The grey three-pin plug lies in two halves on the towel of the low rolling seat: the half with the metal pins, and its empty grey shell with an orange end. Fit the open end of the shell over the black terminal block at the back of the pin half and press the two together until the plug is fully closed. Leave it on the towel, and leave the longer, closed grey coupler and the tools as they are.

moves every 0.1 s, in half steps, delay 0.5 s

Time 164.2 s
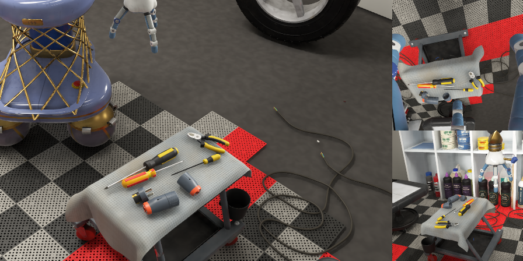C542 R472685557501600500600499507142t500418647i571541647m429541647e421562579

hold
R505498488t500506500i495497500m505497500
R512498472500496500500t500512500i490494500m510494500
R522498450496486498500t500511500i490494500m510494500
R532496431494474494500t500509499i491495499m509495499
R535496420492458493500t500506500i491495500m509495500
R537496419486444492500t500505500i490495500m510495500
R535496425482438492500t500506500i490494500m510494500
R530496432480438493500t500507500i490494500m510494500
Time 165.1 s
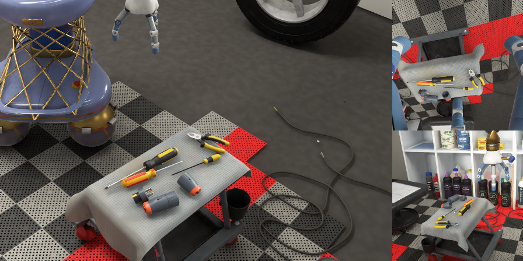C542 R475685551501600499599499512126t500429647i562535647m439535647e422564576

R529496437481438495500t500508500i490494500m510494500
R526494441479436496500t500508500i490494500m510494500
R526496444477438497500t500508500i491495500m509495500
R524496445476438498500t500508500i496498500m504498500
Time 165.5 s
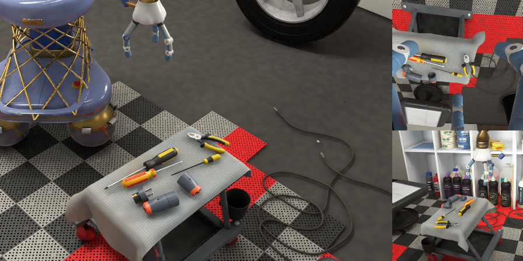C542 R483684534508599492588497548104t500437647i550529647m450529647e422569567

R525498447475438501500t500508500i497498500m503498500
R524496445471440502500t500506500i499500500m501500500
R525496447471440502500t500506499i489494498m511494498
R526496444470440503500t500502500i499499500m501499500
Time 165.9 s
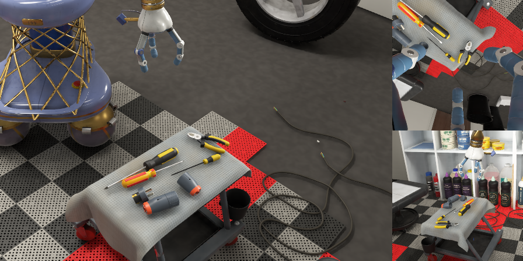C542 R489683521516597483556506583079t500447647i539522647m461522647e420573561

R526498441469442506500t500503500i497498500m503498500
R529496437467442507500t500503500i504502500m496502500
R532496431467442510500i503502500m497502500
R534496423467444510500
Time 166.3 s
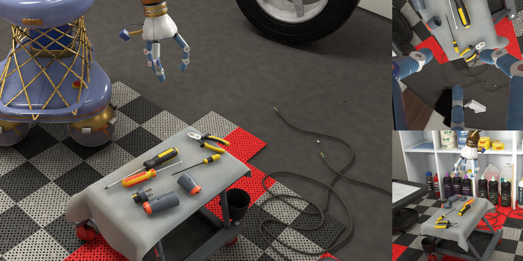C542 R494682509524593473513524596067t500455647i534520647m466520647e419577556

R537496419470452508500
R537494419474464508500
R532494431481478504500
R524496449491490501500
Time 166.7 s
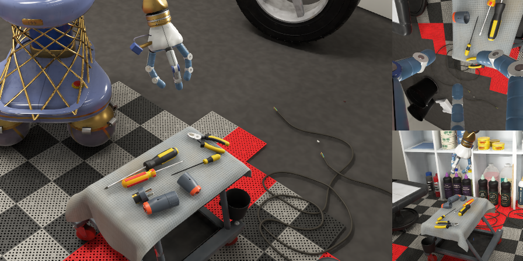C542 R501682495532588465469545584064t500459646i534520646m466520646e419585550

R514498471496496500500
hold
R502500499
R500500500499500498500
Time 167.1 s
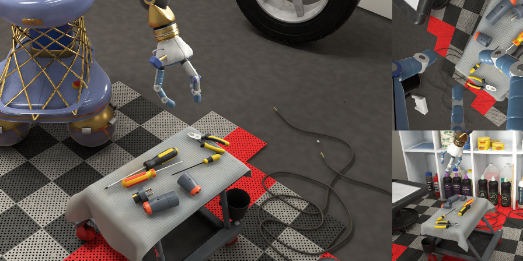C542 R509681478537584459445555563066t500459646i535520646m465520646e421598543

R500500500
R500498500
R500502500
R500510500e500510500
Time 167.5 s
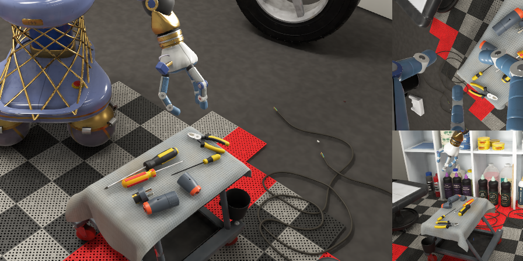C542 R510681474537583459443556561066t500459646i535520646m465520646e422602542

R500522500e500522500
R500532500e501532502
R500540500e501540502
R501550502e500546500
R500548500e500546500
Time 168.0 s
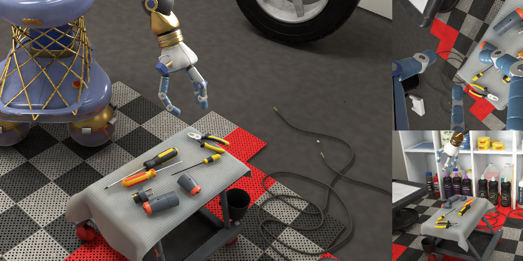C542 R510681474538583458444556561066t500459646i535520646m465520646e422603542

R500544500e500544500
R500540500e500542500
R500542500e500540500
R500538500e500538500
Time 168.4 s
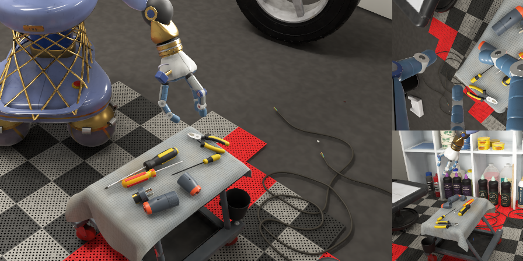C542 R511688474538583459444556561066t500459646i535520646m465520646e422609542

R500534500e498536501
R500538500e498538501
R500538500e500538500
R500536500e500536500
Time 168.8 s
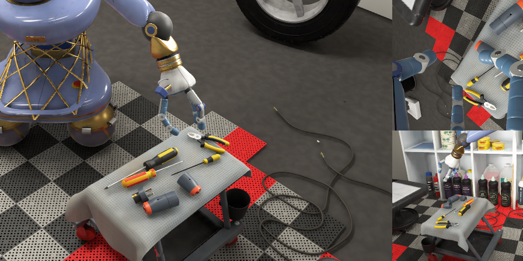C542 R511699474538583459444556561066t500459646i535520646m465521646e422621542

R498534501e498534501
R498536501e498538501
R500540500e500542500
R500540500e500542500
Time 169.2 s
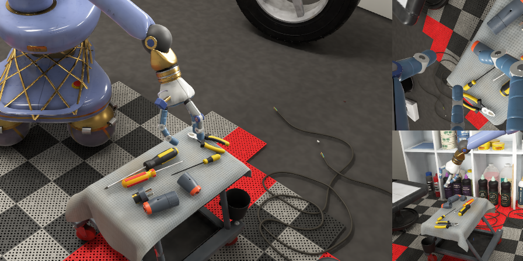C542 R511708474538583459444556561066t500459646i535520646m465521646e422629542

R500542500e500542500
R500542500e500542500
R500538500e500540500
R500534500e498538501
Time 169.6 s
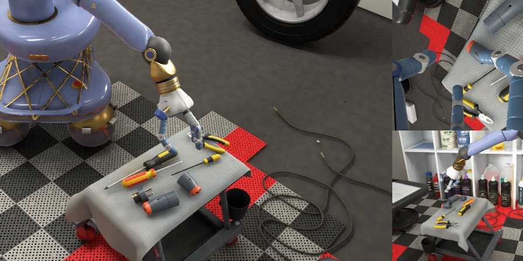C542 R510716474538583458444556561066t500459646i535520646m465521646e422638542

R500528500e498534501
R500520500e498524501
hold
hold
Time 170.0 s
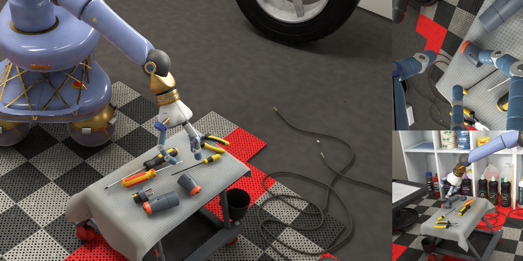C542 R511725474538583459444556561066t500459646i535520646m465521646e422647542

hold
hold
hold
R503518494
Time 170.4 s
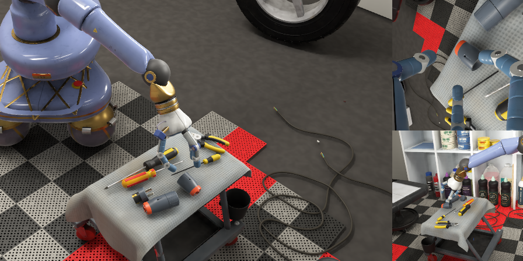C542 R511731474538583459444556561066t500459646i535520646m465521646e422652542

R506538487500498500500
R514552480
R518554476499498498500
R518546478
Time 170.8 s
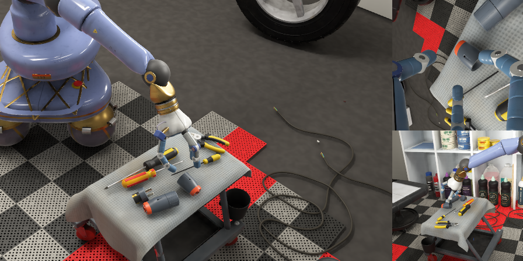C542 R511731474538583459444556561066t500459646i535520646m465521646e422652542

R512532484500500500500
R506518490
hold
hold
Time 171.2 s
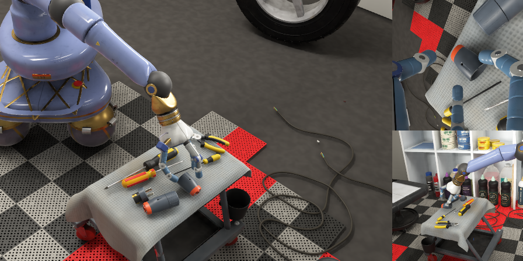C542 R513741470539583459443556560066t500459646i535521646m465521646e426664542

hold
Ri493496502m507496502
Ri494496502m506496502
Ri493496502m507496502
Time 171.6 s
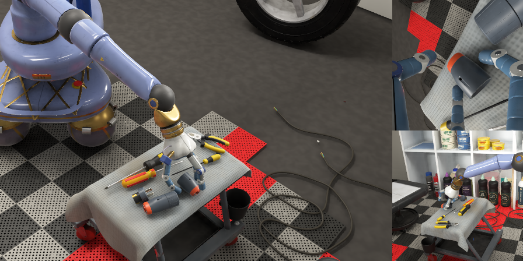C542 R515745468539583460443556560066t500459646i535521646m465521646e429672543

Ri491495500m509495500
Ri490494499m510494499
Ri489494498m511494498
Ri488494498m512494498
Ri488497498m512497498
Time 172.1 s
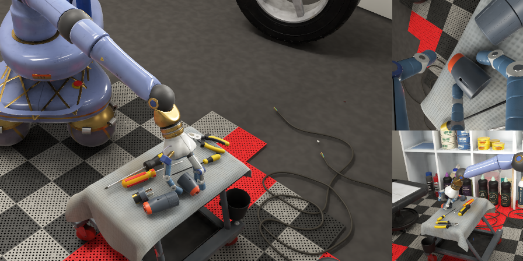C542 R515745468539583459443556560059t500459646i531518648m469518648e429672543

hold
Ri489499497
hold
hold
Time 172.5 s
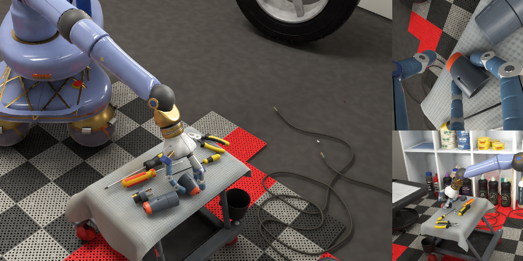C542 R515745468539583459443556560050t500459646i526512649m474512649e429672543

R500480504
R497458511
R495436528
R491428549
R483446579500500500500
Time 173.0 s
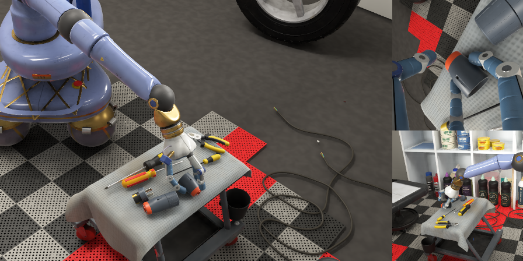C542 R515745468539583459443556560049t500459646i525511649m474511650e429672543

R476476606
R472494620501502502500
R469502619
R474516607
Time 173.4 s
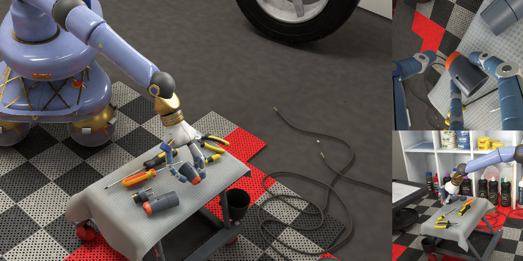C542 R514733474539582459443557560049t500459646i525511649m474511650e425656543

R477528594501502502500
R486536564
R491534533
R496524514
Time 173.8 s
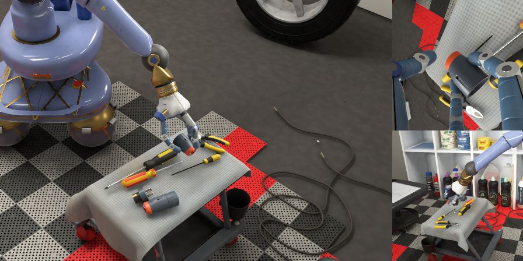C542 R508730498539582458444557560049t500459646i525511649m474511650e423632555

R500508504501500502500
hold
hold
R500518500
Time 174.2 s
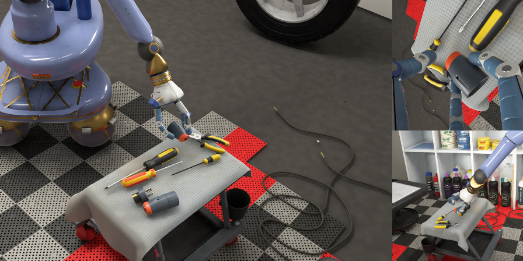C542 R504737511538582458445557561049t500459646i525511649m474511650e431627567

R502536499
R504536500
R502526499
R500512500
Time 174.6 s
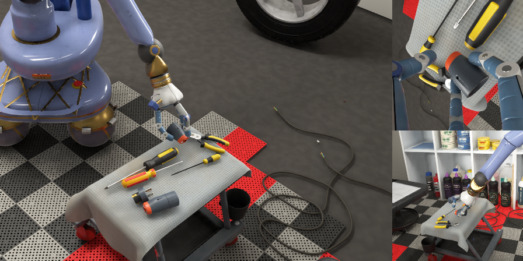C542 R504738512538583458444556561049t500459646i525511649m474511650e431627567

hold
hold
R500500500
Rt500488500i509505500m490506500
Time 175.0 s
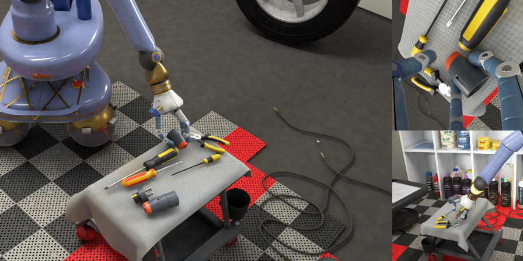C542 R505745512538583458444556561049t500459646i525511649m474511650e436632569

Rt500482500i510506500
Rt500482500i510505500m490505500
Rt500478497i507505499m493505499
Rt500478495i502503498m499503498
Rt500478494i499502498m501502498
Rt500484495m502501498
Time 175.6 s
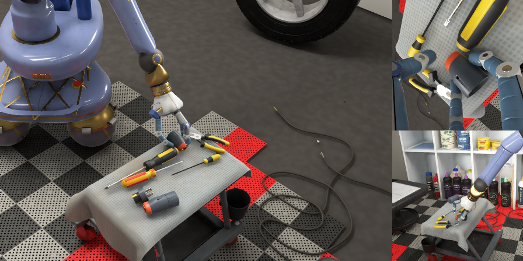C542 R505745512538583458444556561058t500453647i528513649m471514650e437632570

Rt500489497
Rt500492497
Rt500493498i500501499
Rt500493498
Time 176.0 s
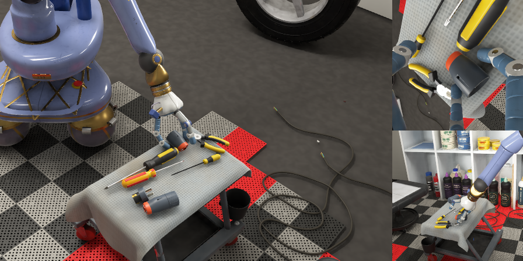C542 R505745512538583458444556561088t500425643i536519648m464519648e437632570

Rt500494499
Rt500494498
R500496500t500493497
R500480500t500492496
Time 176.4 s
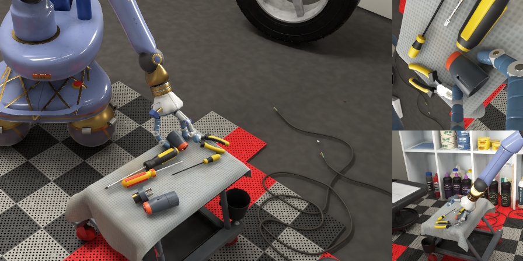C542 R505745512538583458444556561097t500410638i534519647m466520647e437632570

R499460498502502499500t500493495
R495434491505506497500t500493495
R489422481509514492500t500493495
R478440462519530485500t500495497
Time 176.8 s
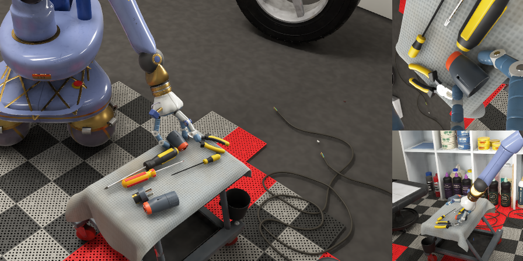C542 R505745512538583458444556561103t500402636i534520646m466520647e437632570

R468472444529544479500t500495496
R466490441534552476500t500494495
R470496448534552476500t500495495
R473498453533552477500
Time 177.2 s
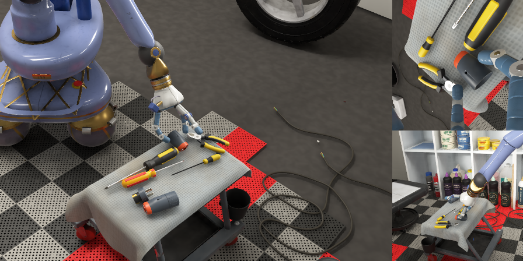C542 R504734510538583459448556564109t500392630i534520646m465520647e426625564

R474500455534554478500t500501500
R478500457535554480500
R478500457535554480500t500503502
R476500458533556481500t500503502
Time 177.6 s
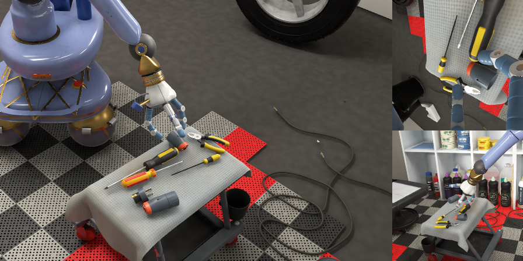C542 R498729499538585464482545587114t500385624i534520646m465520647e415627553

R476500458532556484500
R475500457532554484500
R472500451532556484500
R472502447533556486500
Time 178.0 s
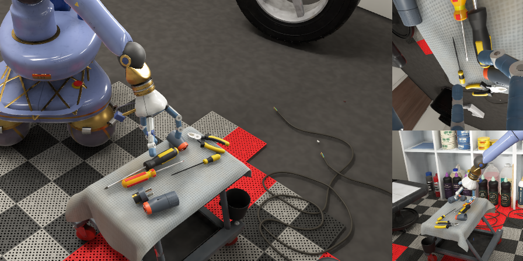C542 R493729490538588471526520594113t500386625i534520646m465520647e410632546

R472506442534554487500
R473516437529548490500
R476524433521538493500
R484528444511522496500
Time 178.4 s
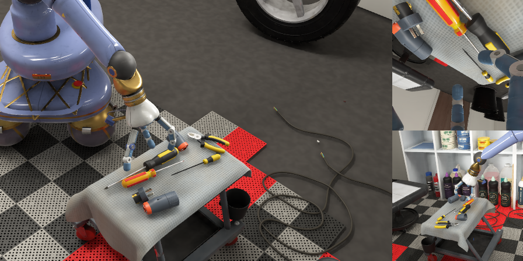C542 R487729481538589477564492576112t500388626i534520646m465520647e406637541

R494526465
R499516482
hold
hold
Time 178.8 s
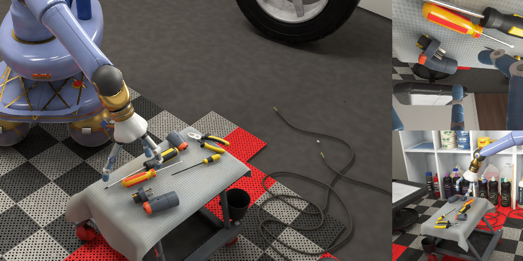C542 R481732468538591484586472543112t500388626i534520646m465520647e407650535

R500498500500500500500
hold
R501500502
hold
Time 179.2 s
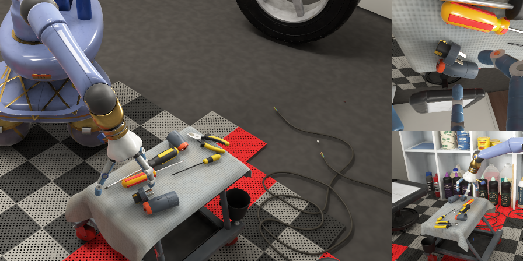C542 R480736461538591484588469536112t500388626i534520646m465520647e408657534

Ri492495500m508495500
Ri493496502m508496501
Ri493496502m508496501
Ri492495501m509495500
Ri490494499m510494499
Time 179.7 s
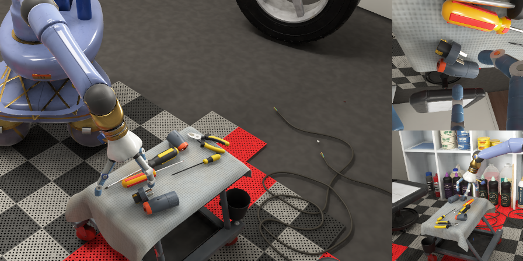C542 R480736461538591484588469536112t500388626i534520646m465520647e408657534

Ri490494498m509495499
hold
hold
hold
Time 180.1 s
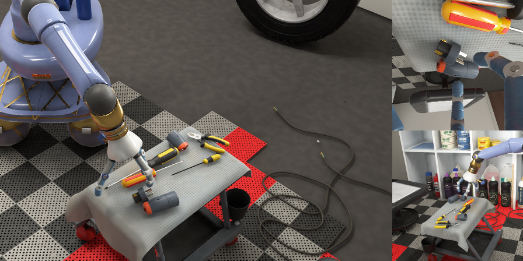C542 R480736461538591484588469536101t500388626i527516648m473516648e408657534

hold
R504510495
R508522493
R510530494
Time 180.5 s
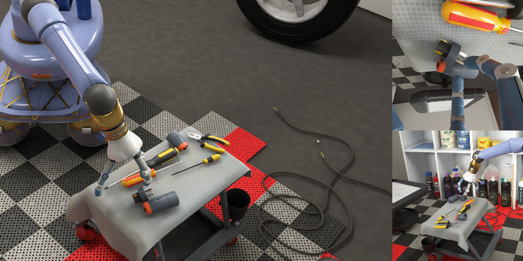C542 R480736461538591484588469536085t500388626i517510647m483510647e408657534

R512528493502500499500
R510526494
R507520496
R503508498
hold
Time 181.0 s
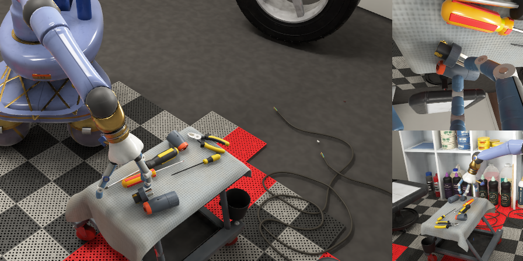C542 R481739460538591484588469536084t500388626i516509646m483510647e411662533

hold
R500500500
Ri493496500m507496500
Ri486492493m514492493
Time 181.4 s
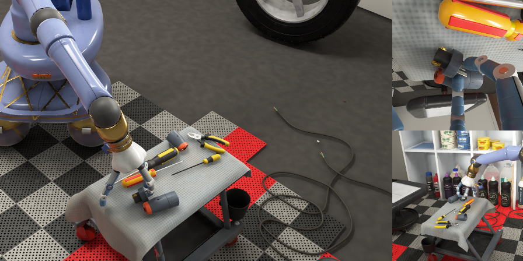C542 R483744460538591486588469536084t500388626i516509646m484510647e413669534

Ri486492493m514492493
Ri487492492m513492492
Ri487494491m513493491
Ri486496491m513495491
Ri487498492m513498492
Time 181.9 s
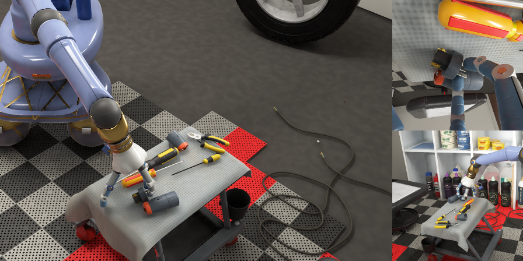C542 R483744460538591485588469536075t500388626i511506645m489506646e413669534

hold
hold
hold
R500478500
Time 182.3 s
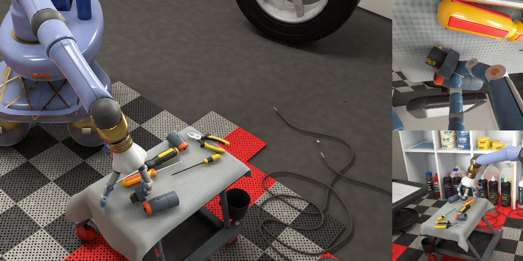C542 R483744460538591485588469536067t500388626i506499641m494499642e413669534

R502458503498498501500
R502442524496490505500
R503436546494478510500
R505454564493460516500
R506484575490446522500
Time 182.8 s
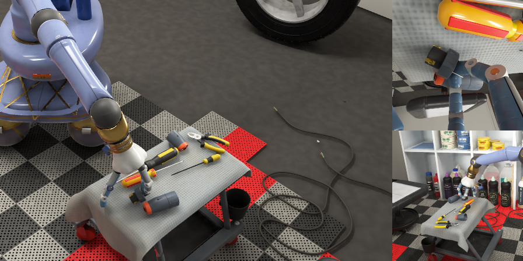C542 R483743459538591485588469536067t500388626i506499641m494499641e413667534

R506498570491440524500
R506498563492438523500
R506498559494436522500
R506498554496436521500
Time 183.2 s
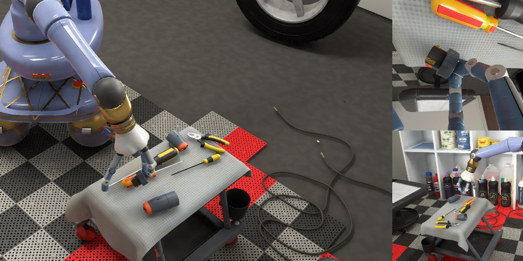C542 R484731468535593487582477552067t500388626i506499641m494499641e411652536

R504500551498436520500
R504500551499436519500
R506498552500436516500
R505498550502436515500
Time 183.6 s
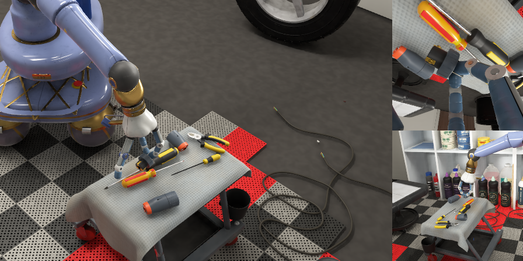C542 R485731483523597493552493585067t500388626i506499641m494499641e413646540

R505498553504436516500
R505500557506436515500
R505500562510434513500
R506500568511436512500
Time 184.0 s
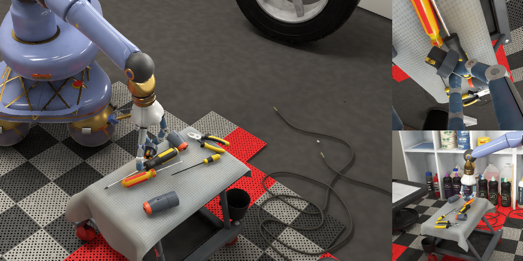C542 R485731494511599500506499600067t500388626i506499641m494499641e416646542

R508504574510446510500
R507510577509456508500
R504518560506474503500
R501520538503490501500
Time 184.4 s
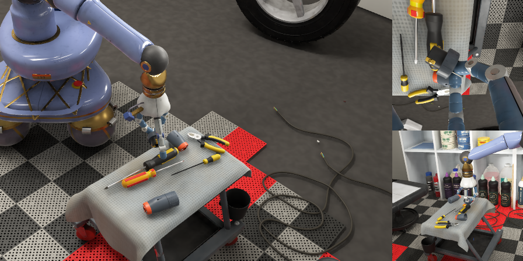C542 R486731507498600507458493591067t500388626i506499641m494499641e420646544

R502512520
hold
R500500500
hold
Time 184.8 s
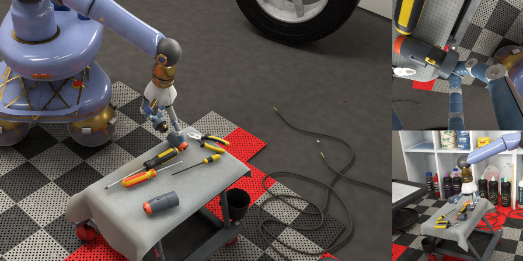C542 R487734522490599511432485572067t500388626i506499641m494499641e423645546

R500502500
R506514506499500498500
R512528509
R517534509496500498500
R517530506
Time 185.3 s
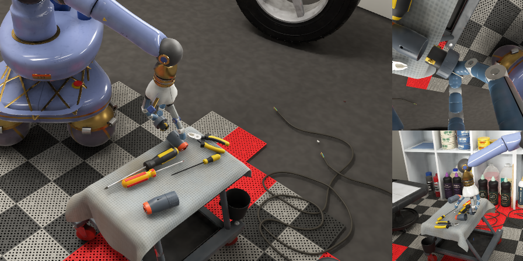C542 R487735525489599511431485571067t500388626i506499641m494499641e423644546

R513518499
R509506492500500500500
R508502491503500501500
R510500490504500502500
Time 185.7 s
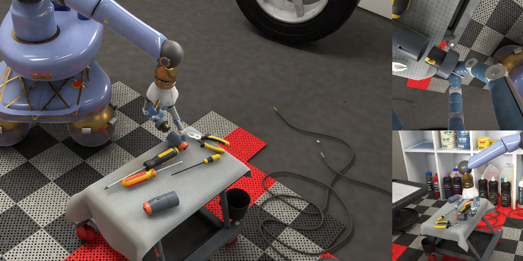C542 R489740526490599510431486571067t500388626i506499641m494499641e425647547

R510500490
R510502490501500502500
R508502491502500503500
R507504492
